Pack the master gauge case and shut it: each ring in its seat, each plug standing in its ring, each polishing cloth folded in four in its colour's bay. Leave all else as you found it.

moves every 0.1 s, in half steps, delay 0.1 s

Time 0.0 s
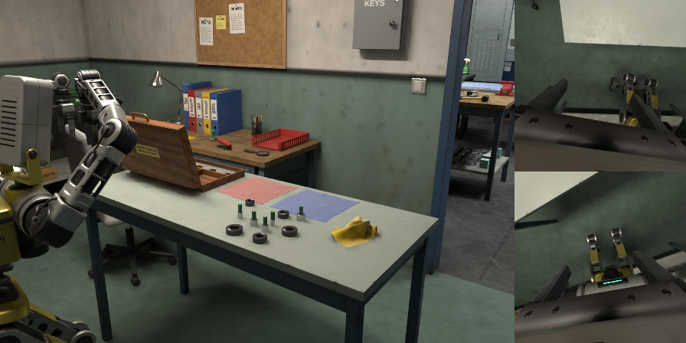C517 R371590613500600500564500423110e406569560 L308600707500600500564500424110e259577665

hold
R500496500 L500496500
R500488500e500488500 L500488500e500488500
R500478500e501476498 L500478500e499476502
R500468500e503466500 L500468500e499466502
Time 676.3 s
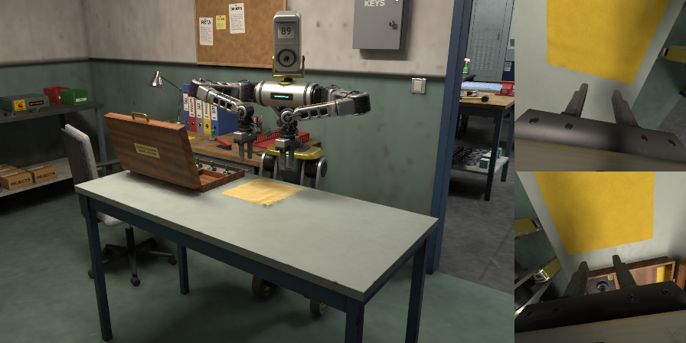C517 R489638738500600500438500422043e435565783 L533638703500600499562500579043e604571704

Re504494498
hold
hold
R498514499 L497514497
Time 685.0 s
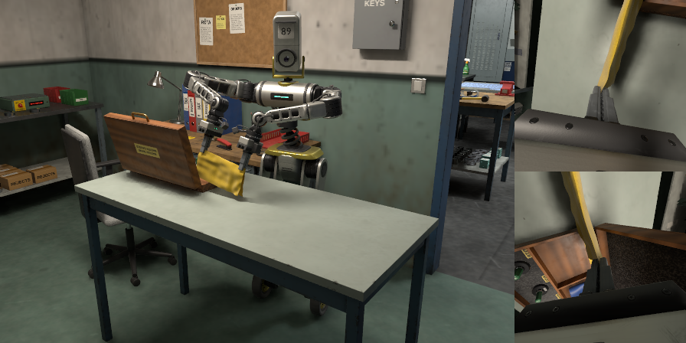C517 R443626725465592481447464424002e428557796 L486635691465592481553536577002e576574703

R508520507499500502500 L506518511497500500500
R511528515 L513526516
R514528520496498502500 L516528522496500502500
R517526526 L521524528496500505500
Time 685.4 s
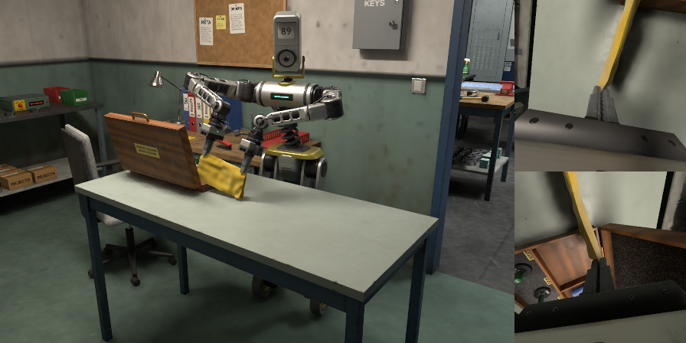C517 R445630728464591480447462424002e427558796 L488640694465591480552537577002e577575703

R521522531496500502500 L525520532496500505500
R522522530495500503500 L526522531496500502500
R522524527495498503500 L522524530494498500500
R523526525496498502500e500506497 L522526527494498500500
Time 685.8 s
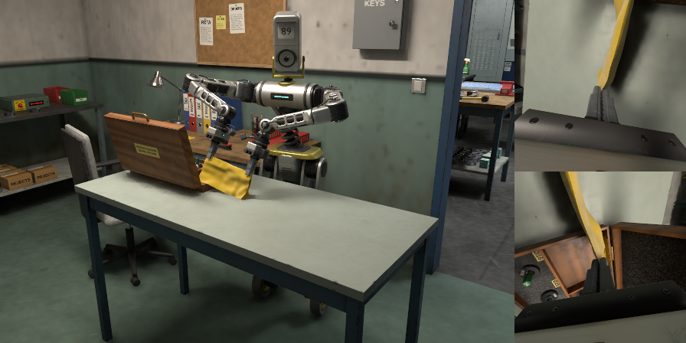C517 R450636735462589475449458425002e426561798 L493645701463589476551542575002e583578702

R523526525494500500500 L522528527494500500500
R525526527494500500500 L522528527494500500500
R521528528494500500500 L520528525494500500500
R517532526493500499500 L517530526493500499500
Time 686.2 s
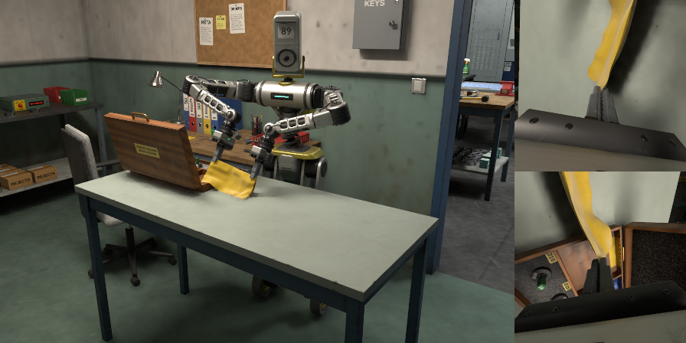C517 R455641740462588472449455426002e425563798 L497650707462588472551545573002e584581702

R516534524493498499500 L515530529493500499500
R516532524493498499500 L515530529493500499500
R519528524494500498500 L517532526491498498500
R519528524493500496500 L520532525491498498500
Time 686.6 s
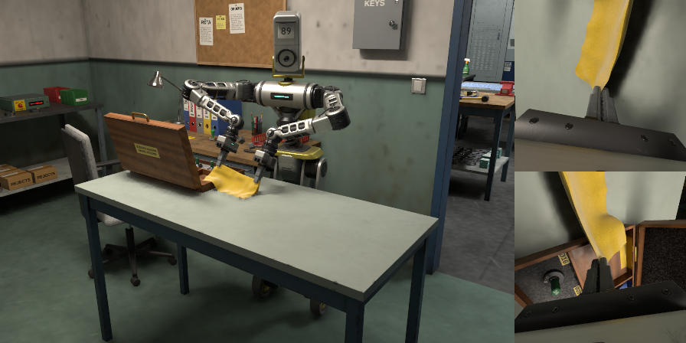C517 R459649746463587466449451429002e424569798 L502658713463587466551549571002e583587703

R519530524491500498500 L520532525491500498500
R517526523490500496500 L517528526493500496500
R516520519491500495500e496516505 L516520522491500495500
R514514517493500496500 L513512516493500496500
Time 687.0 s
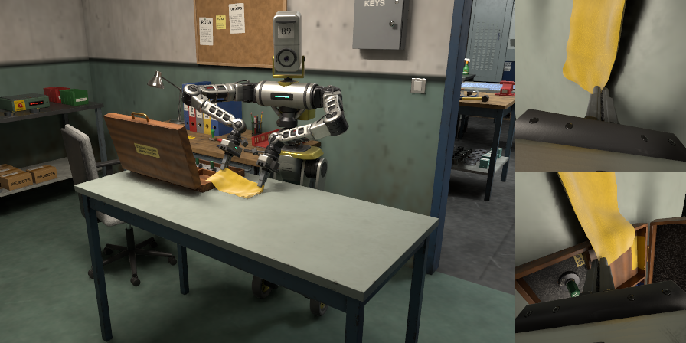C517 R463654751466585461448448433002e423574799 L506664719466585461552552568002e581591704

R512510513494500498500 L508508512495500496500
R506506508 L505506507497500497500
hold
hold
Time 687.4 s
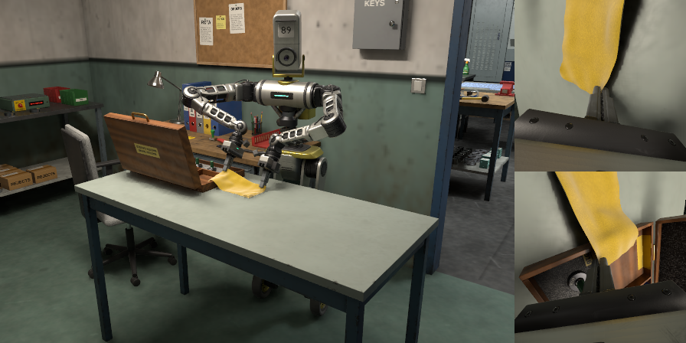C517 R464656753467585458447447434002e423576799 L507665720467585458553553566002e580592705

hold
R500500500500500500514 L500500500500500500514
R500500500500500500510 L500500500500500500510
hold
hold
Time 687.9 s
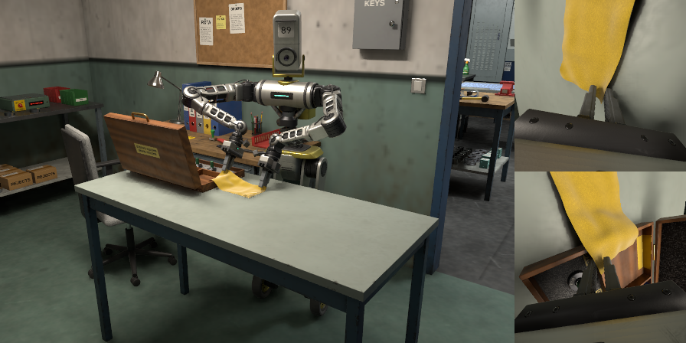C517 R464656753467585458447447434012e423576799 L507665720467585458553553566012e580592705

hold
hold
R505492504 L502494501
R513482509501500498500 L506488505
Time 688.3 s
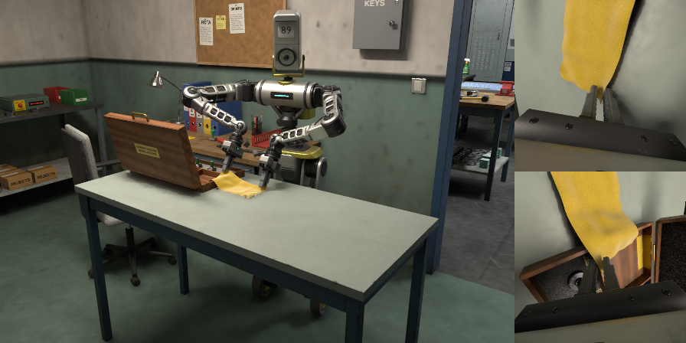C517 R465655753467585458447447434012e423576799 L507665721467585458553553566012e580592704

R515474513502502491500 L509480508
R510472513502508483500 L511472509503500500500
R503472508498514477500 L512468508509500502500
R498476506497518476500 L513468506514502502500
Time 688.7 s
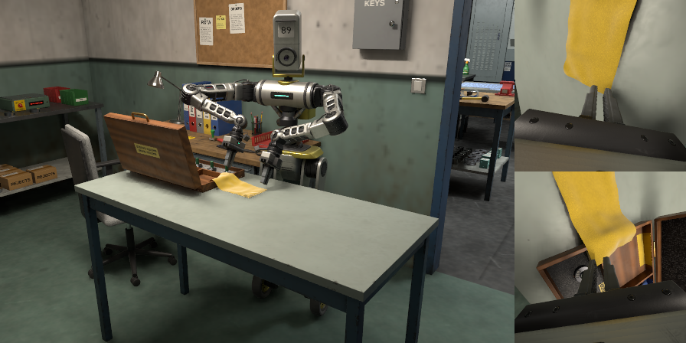C517 R467649755474588460438453437012e421573805 L509659722466586461553551568012e583589704

R496480505498518475500 L513470503519502503500
R496482502498518475500 L513472500519502503500
R494484500498518475500 L511474496519502503500
R492486501498518475500 L510476495520502504500
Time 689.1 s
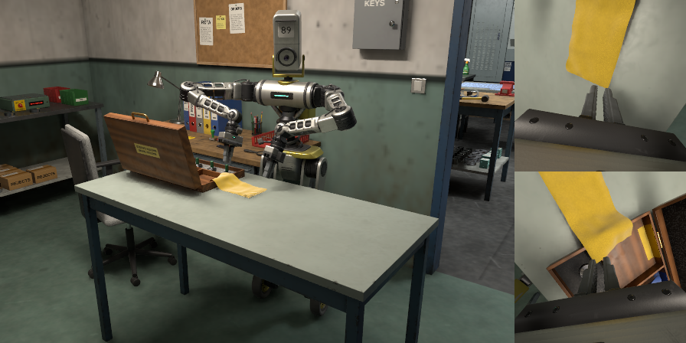C517 R466646756484591462424464446012e418572813 L512653723464589472553544573012e590585703

R490490499500516476505 L510474495520502504505
R490492499500516476500 L510476498517502504500
R489492501500518476500 L510478498517502504503
R487494500500518476500 L510480498520504504500
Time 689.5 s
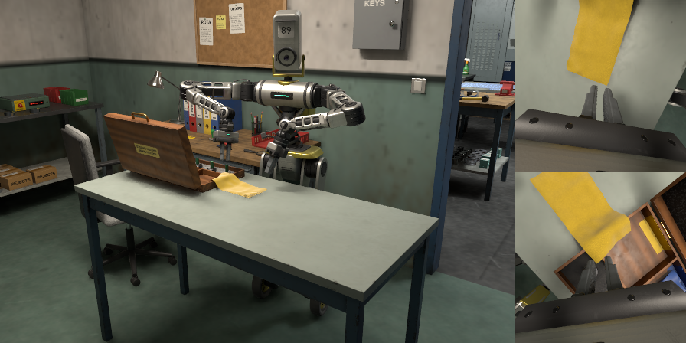C517 R464643756498593463411482459017e416572826 L514647722461591487553534578013e601580703

R487496500501518474500 L507480495519504506503
R489496501501518474500 L508480494518504507500
R489496501501518474500 L508482494519504506500
R487496500502518476500 L508482494519504506500
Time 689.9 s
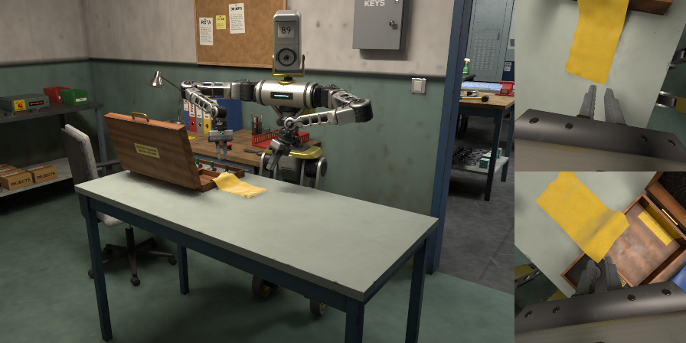C517 R461642756511592463404500472017e416573835 L516643721456590502554525581016e609578705

R486498498502516476505 L507482492518504507503
R486498498502518476500 L507484492518506507500
R487496500501518474500 L507484492518506507500
R489498498501518474500 L505482494518506507500
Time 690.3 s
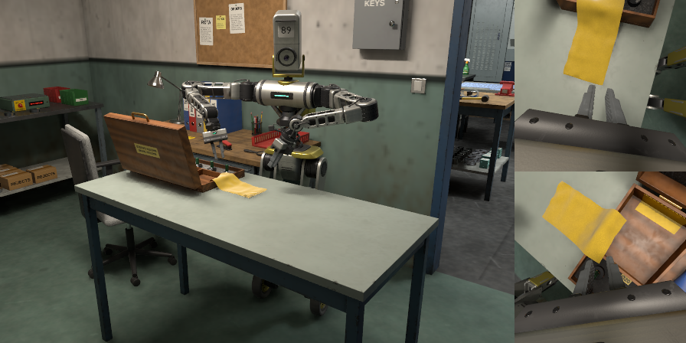C517 R458641756523589462403519485022e417574841 L517639719452586515556517581019e615578707

R489502498502518476500 L507482495518506507503
R487502500502516476500 L507482492516504506500
R487502500502516476500 L507484492516504506500
R489502498504518474504 L505482494518506507500e512500505
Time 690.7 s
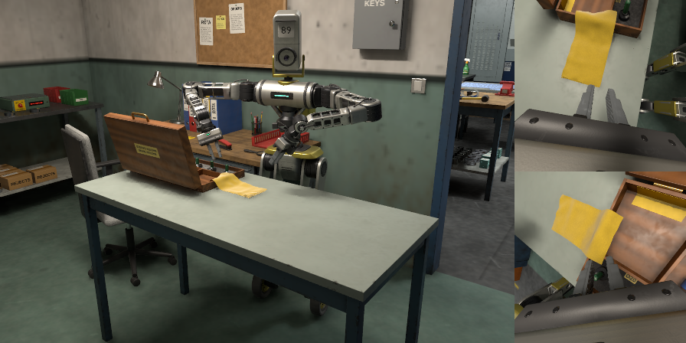C517 R455642756535585460407537498022e418575844 L519635718448581528558509581022e618579709

R488504495504518474500 L507482492518506507500
R488506495505516476500 L505482491518506507500
R490508496505516476500 L505486494516504506504
R491508495505516476500 L505488494513504506500
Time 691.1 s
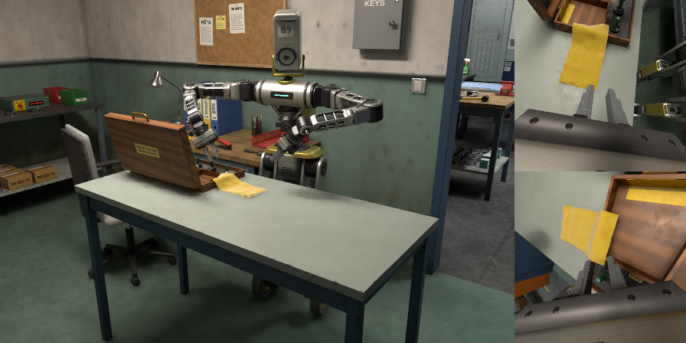C517 R453643755545578458417554512026e418576845 L520631716445573540561502579027e620580709

R491510495505516476500 L504492495509504505500
R492512493505516476500 L501496498
R492514493507516474503 L498500499500500500503
R491516495507516474500
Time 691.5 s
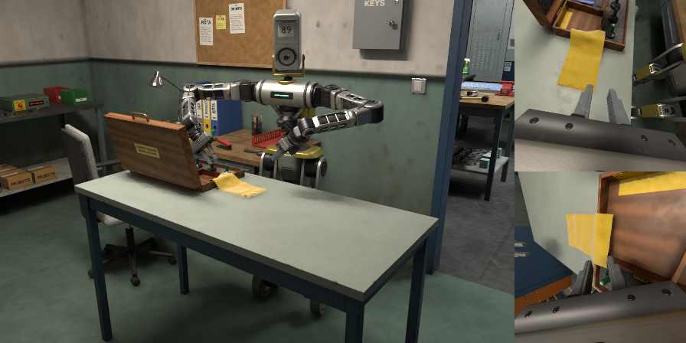C517 R451645753554571455431568524030e418578844 L520630716445571544563500578029e620581710

R493516496507514477500 L500500500
R493514496505512478500
R493510496504512483500
R495506496503508487500
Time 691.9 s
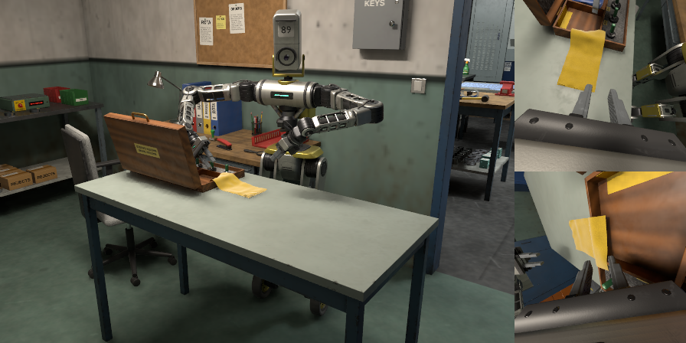C517 R449648752561563452446577534029e418581843 L520630716445571544562500578029e620581710

R497502497502504491504 L500500500500500500504
hold
L500500500501500498497
R500500500500500500497
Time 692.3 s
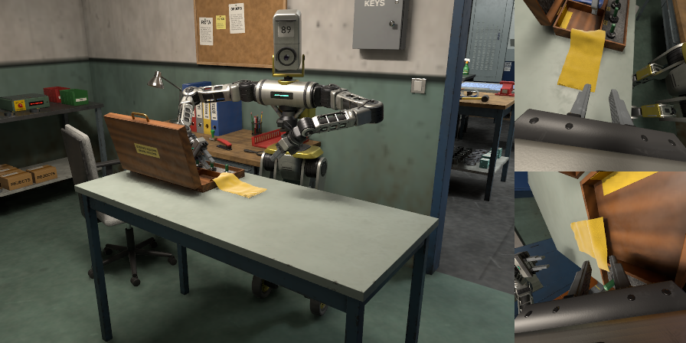C517 R449649752562561452450579535033e418581843 L520630716445571544562500578030e620581709

R500500500
hold
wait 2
R504506498e500512503 Le503510500
R507514495500500500505
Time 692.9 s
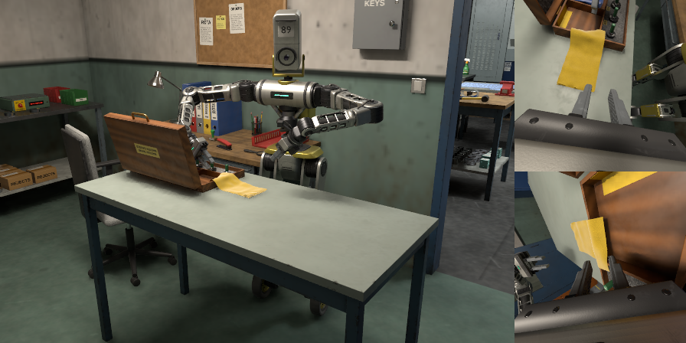C517 R449649752562561452450579535030e418582843 L520630715445571544562500578030e620581709

R510522495500500497500
R512526492500498497500
R513530490500498497500
R515528489500498497500
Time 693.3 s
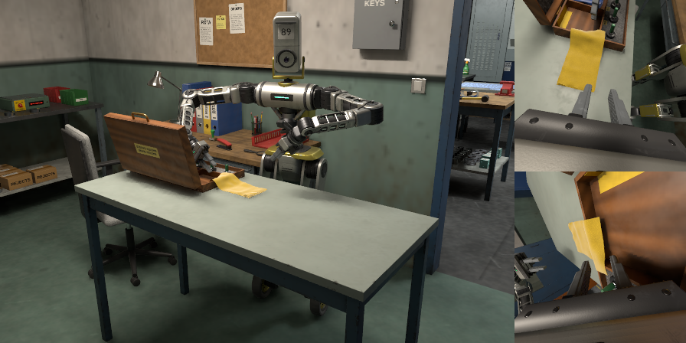C517 R452654751564560452451580535035e417586839 L520630716445571544562500578030e620582709

R519524484500498497500
R521518481
R523510483501500498500
R520506486
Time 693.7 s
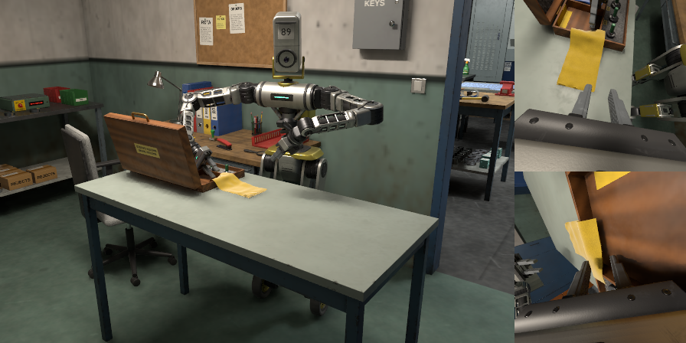C517 R456659747565559453452581534035e417589834 L520630715445571544562500578030e620582709

R515502489
R512500492
hold
R501500498
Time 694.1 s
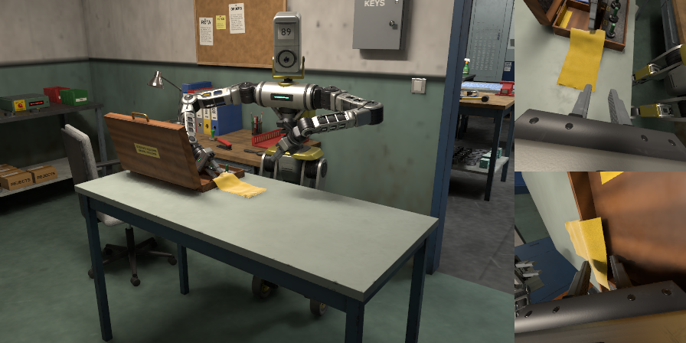C517 R459659745566559453452581535035e417589832 L520630716445571544562500578030e620582709

hold
hold
R500498500500500500487
R500496500499498502465
R500496500
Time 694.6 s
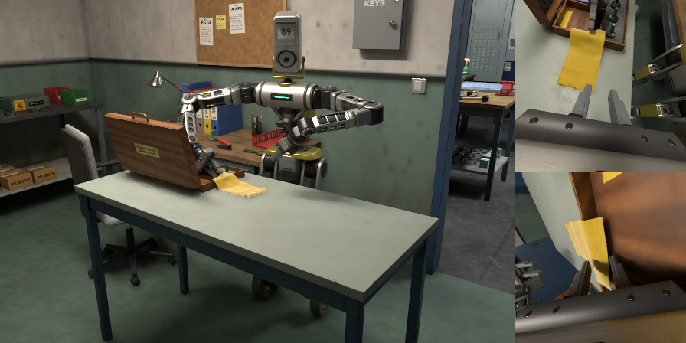C517 R459659745565559453451581534003e417589832 L520630716445571544562500578030e620582709

R500498500500500500500
hold
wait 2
R495498503502500501500
R490496505
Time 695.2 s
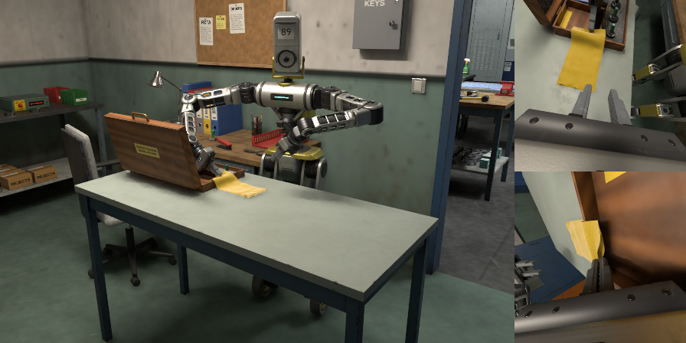C517 R459658745565559453451580534002e417589833 L520630716445571544562500578030e620582709

R489496506
R489496506500500500514
R493498505500500500510
hold
